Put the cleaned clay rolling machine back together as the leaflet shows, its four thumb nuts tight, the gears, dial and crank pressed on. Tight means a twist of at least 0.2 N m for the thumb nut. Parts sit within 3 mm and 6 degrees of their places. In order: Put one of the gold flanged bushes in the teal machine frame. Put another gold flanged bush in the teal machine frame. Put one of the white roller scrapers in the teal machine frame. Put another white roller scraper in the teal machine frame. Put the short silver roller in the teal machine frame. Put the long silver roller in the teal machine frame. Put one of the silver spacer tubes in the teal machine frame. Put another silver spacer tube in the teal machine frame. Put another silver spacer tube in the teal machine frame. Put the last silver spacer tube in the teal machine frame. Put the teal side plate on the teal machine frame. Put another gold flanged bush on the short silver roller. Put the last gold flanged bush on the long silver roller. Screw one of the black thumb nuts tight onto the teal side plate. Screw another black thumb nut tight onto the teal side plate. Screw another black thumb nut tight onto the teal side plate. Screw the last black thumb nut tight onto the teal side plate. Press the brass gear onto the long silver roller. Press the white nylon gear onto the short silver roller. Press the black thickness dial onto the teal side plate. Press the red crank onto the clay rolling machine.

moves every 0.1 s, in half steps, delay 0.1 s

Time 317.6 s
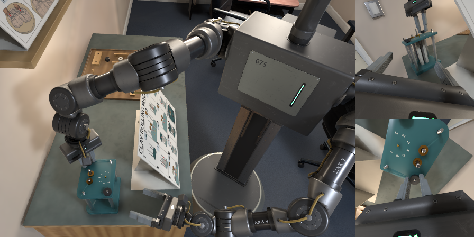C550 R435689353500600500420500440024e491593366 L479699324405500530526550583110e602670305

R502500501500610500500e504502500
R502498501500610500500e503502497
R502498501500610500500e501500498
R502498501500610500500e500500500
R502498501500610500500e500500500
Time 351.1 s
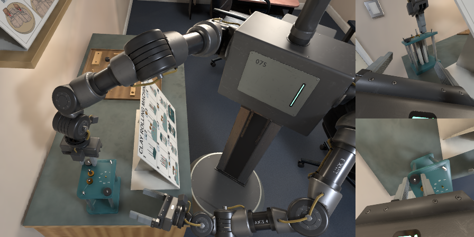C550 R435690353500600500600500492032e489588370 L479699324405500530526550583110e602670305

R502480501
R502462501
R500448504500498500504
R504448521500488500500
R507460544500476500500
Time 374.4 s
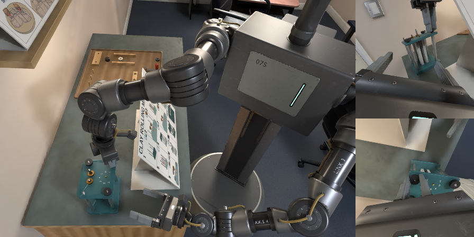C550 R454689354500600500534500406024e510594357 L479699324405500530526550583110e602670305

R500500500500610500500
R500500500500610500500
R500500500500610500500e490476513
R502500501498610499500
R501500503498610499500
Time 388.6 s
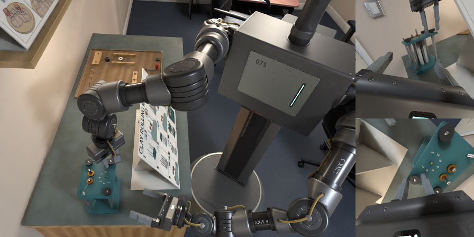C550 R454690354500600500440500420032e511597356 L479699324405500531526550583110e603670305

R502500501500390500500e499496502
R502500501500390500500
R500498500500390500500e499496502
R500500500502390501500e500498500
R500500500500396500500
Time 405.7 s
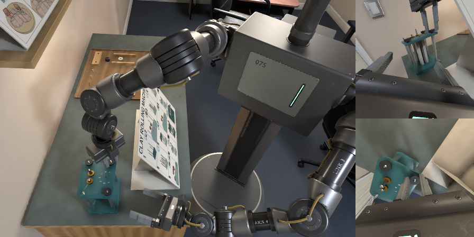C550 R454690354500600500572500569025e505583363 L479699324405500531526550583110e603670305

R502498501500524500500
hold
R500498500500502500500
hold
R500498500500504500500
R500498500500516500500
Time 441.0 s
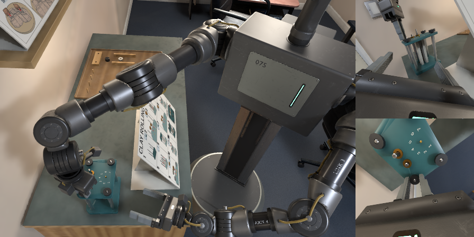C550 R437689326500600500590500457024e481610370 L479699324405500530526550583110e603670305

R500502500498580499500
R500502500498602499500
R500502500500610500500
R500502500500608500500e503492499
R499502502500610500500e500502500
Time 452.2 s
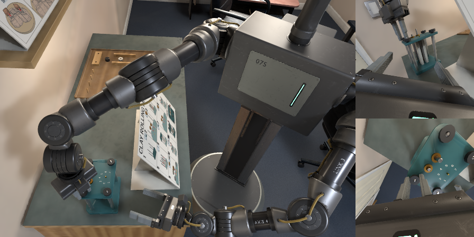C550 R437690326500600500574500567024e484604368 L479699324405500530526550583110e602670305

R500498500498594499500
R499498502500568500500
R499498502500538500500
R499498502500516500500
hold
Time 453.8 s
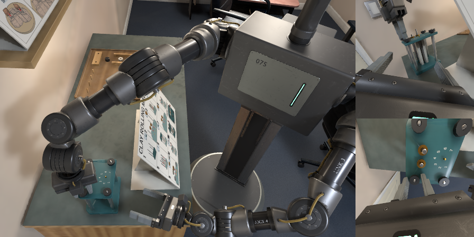C550 R437690326500600500590500543032e485600369 L479699324405500531526550583110e602670305

R500500500500390500500
R500498500500390500500
R499500502500392500500
R502502501500390500500
R502500501500392500500e491514505
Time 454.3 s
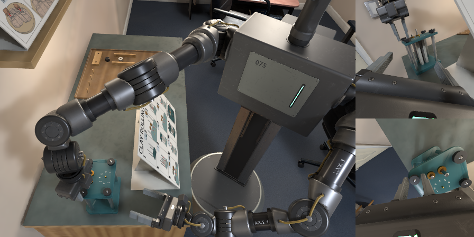C550 R437690326500600500515500599032e483608369 L479699324405500530526550583110e603670305

R502500501502390501500e497504501
R500498500500390500500e500498500
R502502501500390500500e500502500
R500500500500390500500e499500502
R499498497500390500500e500498500
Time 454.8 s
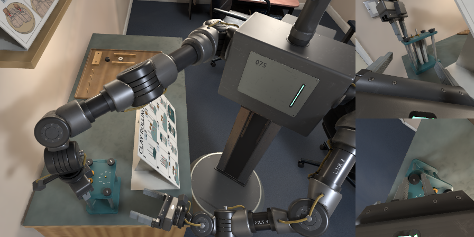C550 R437690326500600500426500567032e482610369 L479699324405500530526550583110e603671305

R502502501500390500500e500502500 Le503506497
R500498500500390500500e500500500
R500496500500388500500e500496500
R501502503500390500500e500502500
R498498499499390502500e500500500
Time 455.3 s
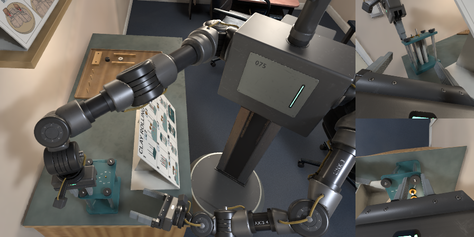C550 R437690326500600500403500476032e482610370 L479699324405500531526550583110e603671305

R500500500500390500500e500500500 Le498496504
R502502501500390500500e500498500
R502500501500390500500e502500501 Le502504496
R500496500500390500500e500498500
R502502501502390501500e500502500
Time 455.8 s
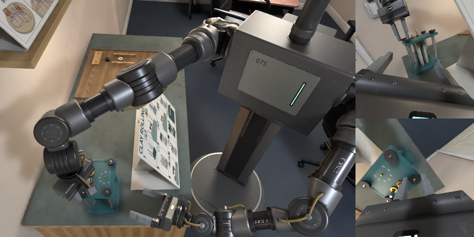C550 R437690326500600499467499406032e482610369 L479699324405500530526550583110e602670306

R498496499500390500500e500498500 Le501498498
R502500501500390500500e500500500
R501502503500390500500e499504502
R501498498500390500500e500498500 Le502498496
R500502500502396501500e499502502
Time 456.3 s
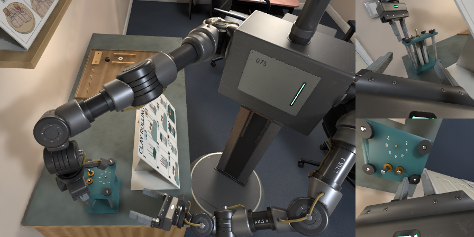C550 R437690326500600499559500420032e482610369 L479699324405500530526550583110e602670306

R500498500500418500500
R500498500500446500500
R501502503500474500500
hold
hold
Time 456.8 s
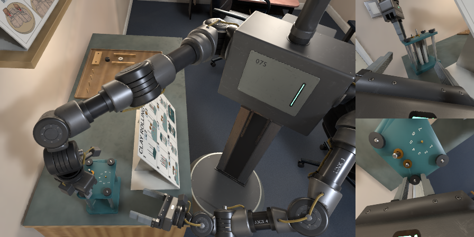C550 R437690326500600500592500461032e480611370 L479699324405500530526550583110e602670305

R501498498500502500468
hold
hold
hold
R499500502500502500500
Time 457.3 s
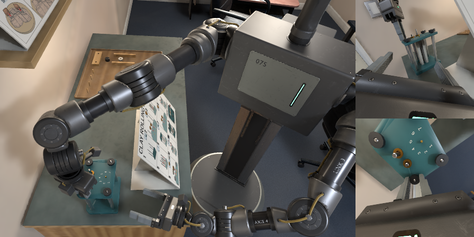C550 R437690326500600500592500460024e480611370 L479699324405500530526550583110e602670305

R499500502500510500500
R499500502500524500500
R499500502500550500500
R500500500500572500500e515478491
R500500500500582500500
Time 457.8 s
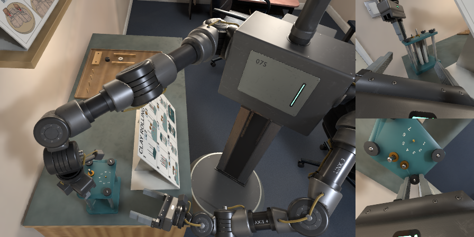C550 R437690326500600500579500439024e481610370 L479699324405500530526550583110e602670305

R502502501500584500500
R502500501500584500500e506488496
R502500501500582500500 Le500500500
R502500501500582500500e499502502
R502500501500584500500e497506503
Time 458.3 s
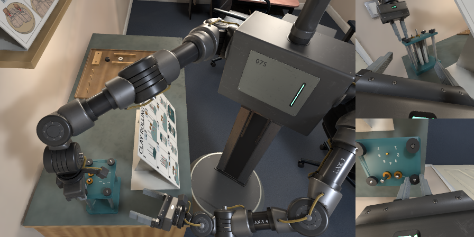C550 R437690326499600500517500401024e484606368 L479699324405500531526550583110e602670305

R502500501500584500500 Le501500498
R502500501500584500500e499500502
R502500501498584499500
R502500501498584499500e500502500
R502500501500584500500
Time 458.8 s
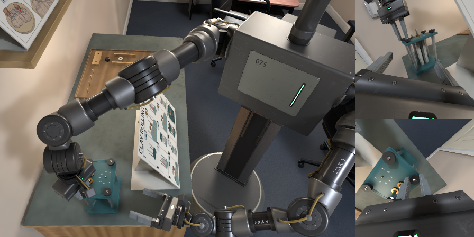C550 R437690326500600500445500417024e484605368 L479699324405500530526550583110e602670305

R502500501500582500500e499504502
R502500501500584500500e499504502
R502500501500584500500e497504501
R500500500498584499500
R500500500498582499500e500498500
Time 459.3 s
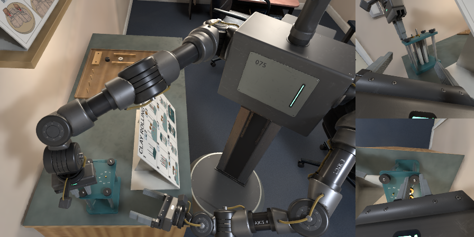C550 R437690326500600500403500476024e484606369 L479699324405500530526550583110e603670305

R500500500500584500500e500504500
R500500500500584500500e500504500
R500500500500584500500e500502500
R500500500500582500500
R500500500500562500500e500500500
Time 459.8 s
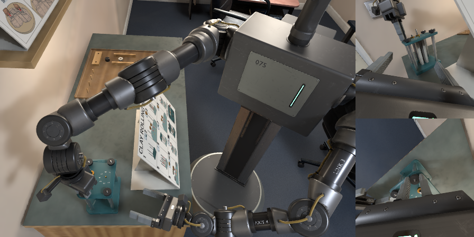C550 R437690326500600500412500548024e483606369 L479699324405500531526550583110e603670305

R500500500500540500500
R500500500500520500500
hold
hold
R500500500500520500500e498504499
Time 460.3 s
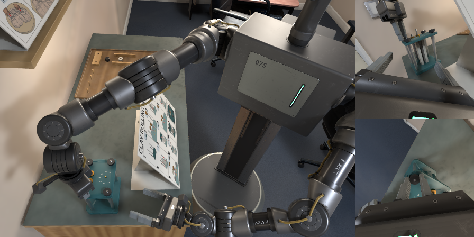C550 R437690326500600500427500568024e484606369 L479699324405500530526550583110e603671305

R500500500500540500500
R500500500500550500500e500500500
R499500502500550500500
R500500500500550500500e501500498
R500500500500548500500
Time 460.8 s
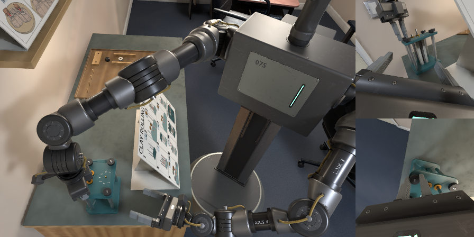C550 R437690326500600500455500589024e483606369 L479699324405500531526550583110e603671305

R500500500500530500500
hold
R499500502500504500500
hold
R499500502500502500514
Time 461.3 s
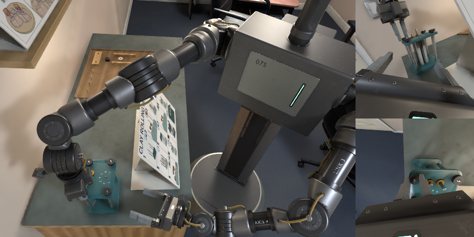C550 R437690326500600500471500596024e483605369 L479699324405500530526550583110e603670305

R500500500500500500508
hold
hold
hold
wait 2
R500492500e500500500
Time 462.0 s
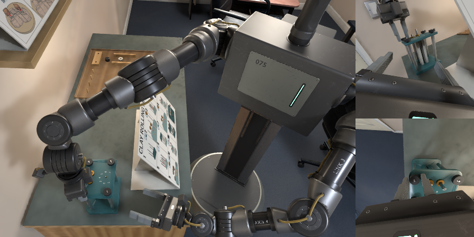C550 R437690326500600500471500596032e483605369 L479699324405500531526550583110e603670305

R500482500
R500462500
R502446505
R504436521
R506442542500498500505
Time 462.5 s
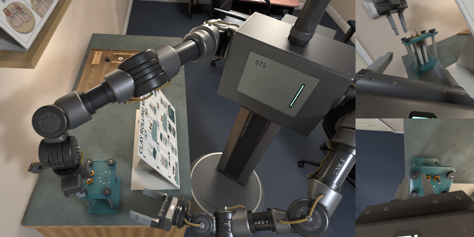C550 R437682327500600500471500596032e484601369 L479699324405500531526550583110e603670305

R507464569500496500500
R509486589500494500500
R509500598500492500500
R509502598500492500500e534476487
R508504600503494499500
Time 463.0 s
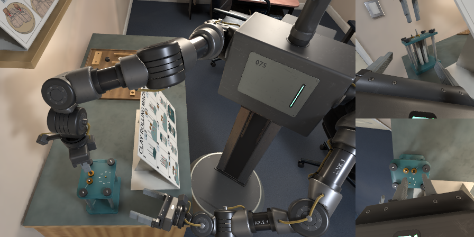C550 R439675346500600499466501594037e496590365 L479699324405500531526550583110e603670305

R509504603503494499500
R509504603502492501504
R508504600500492500500e500490504
R508504600501492498500e488476517
R508504600503494499500
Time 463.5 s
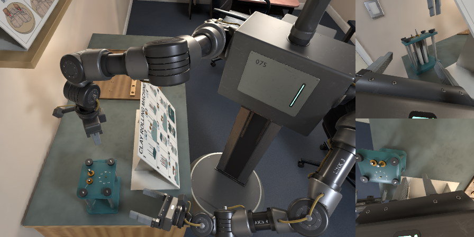C550 R441676372499600499461501592041e499587364 L479699324405500531526550583110e603670305

R509504603503494499500
R510506601502492501500e475496517
R508508600500492500500
R509508598500492500500
R510510601501492498500
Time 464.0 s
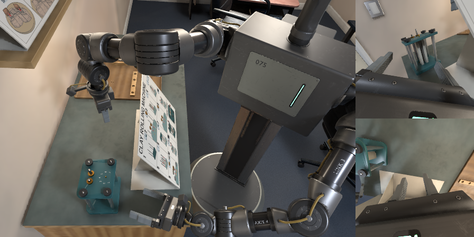C550 R443678398500600499455500589041e493584369 L479699324405500531526550583110e603670305

R511512599503492499500
R512512597502492501500
R512512597502492501500
R511514599500492500500
R510516601500492500500
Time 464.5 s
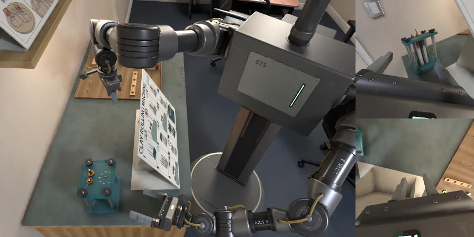C550 R446681423499600500448500585041e481586377 L479699324405500531526550583110e603670305

R508514600500492500500e441506566
R509512598501492498500
R512510597501492498500
R515510596500492500500
R516514597502490501500
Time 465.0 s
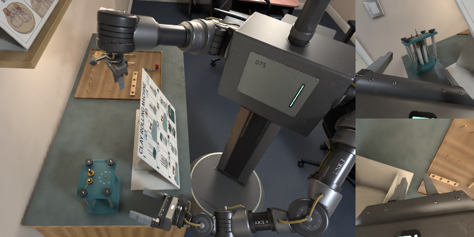C550 R448684449500600500442501581041e465588394 L479699324405500531526550583110e603670305

R520520594502490501500
R531528588500490500500
R544538578500492500500
R557546564500492500500
R566552553502492501500
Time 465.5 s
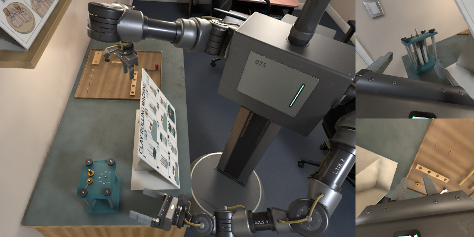C550 R456691471500600500435500576041e453594415 L479699324405500531526550583110e603670305

R569554546502492501500
R571556542500490500500
R572558540500490500500
R566562538500492500500e488544591
R549574528
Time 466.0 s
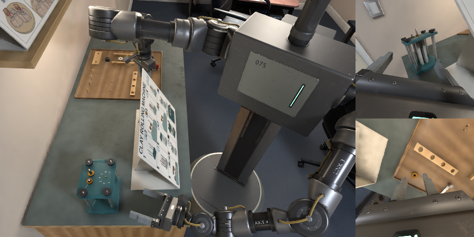C550 R474706483499600500429500571041e447606436 L479699324405500531526550583110e603670305

R530584517501498498500
R512578507
R502564501
R501542498500500500500
R500526500
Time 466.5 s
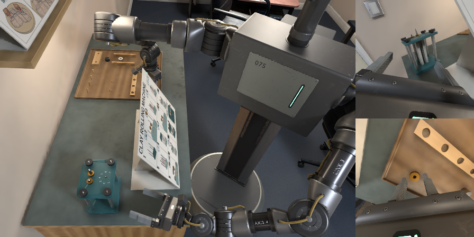C550 R479725486500600500428500569041e446619449 L479699324405500530526550583110e603671304

hold
R500502500
R501500498
hold
R500500500500500500494
